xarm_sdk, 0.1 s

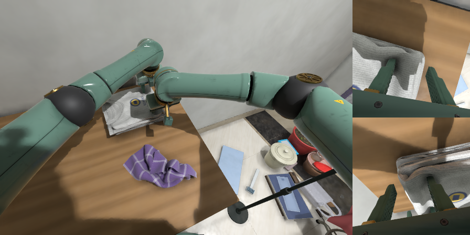R 581 64 861, 42 22 -88, -41 91 3, 52. L 707 120 861, 28 16 -95, 41 -91 -4, 52. Base. Head 0 50. Camera 180 0 1283, 64 0 -77, 0 -100 0
right.set_servo_cartesian([581.1, 64.4, 860.9, 177.8, 28.0, -156.7])
right.set_gripper_position(404)
left.set_servo_cartesian([707.2, 120.3, 861.3, -177.8, -18.9, 23.2])
left.set_gripper_position(404)
base.move(0.0, 0.0, 0.0)
head.move(-0.1, 50.1)

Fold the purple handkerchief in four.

right.set_servo_cartesian([581.7, 64.5, 864.2, 177.9, 28.0, -156.8])
right.set_gripper_position(311)
left.set_servo_cartesian([706.8, 120.3, 864.5, -177.8, -18.9, 23.2])
left.set_gripper_position(234)
base.move(0.1, -0.1, 0.0)
